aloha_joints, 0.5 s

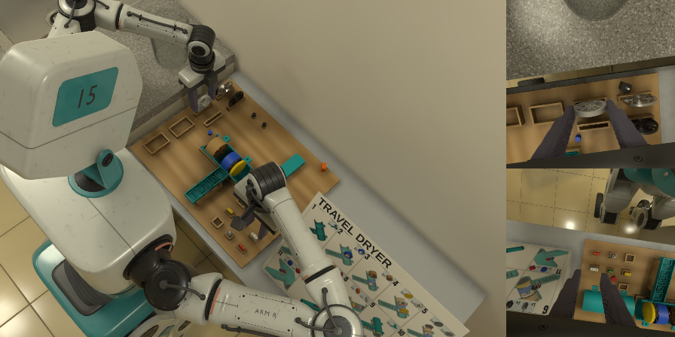R joints 108 63 -91 136 -73 94 -105, 304 -224 157, 0 0 -100, 1 100 0, 34. L joints 96 38 -102 93 95 -82 -36, 495 187 59, 0 0 -100, 100 -1 0, 57. Torso joints 362. Base. Camera -56 -466 1279, 37 29 -89, 72 -69 7
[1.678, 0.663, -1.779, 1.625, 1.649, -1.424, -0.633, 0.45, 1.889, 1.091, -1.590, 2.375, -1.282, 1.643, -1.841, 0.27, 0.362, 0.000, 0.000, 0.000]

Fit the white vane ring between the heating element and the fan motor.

[1.792, 0.575, -1.720, 1.665, 1.754, -1.527, -0.508, 0.37, 1.888, 1.092, -1.591, 2.375, -1.283, 1.642, -1.842, 0.27, 0.363, 0.000, 0.000, 0.000]
